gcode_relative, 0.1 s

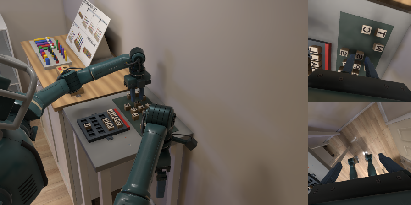R 478 -65 169, 0 0 -100, 0 -100 0, 110. L 483 519 48, 0 0 -100, 93 36 0, 31. Base. Camera 359 -667 837, 14 82 -56, 99 -14 3

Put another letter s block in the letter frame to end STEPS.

T2 G91 G1 X0.0 Y0.0 Z-3.0
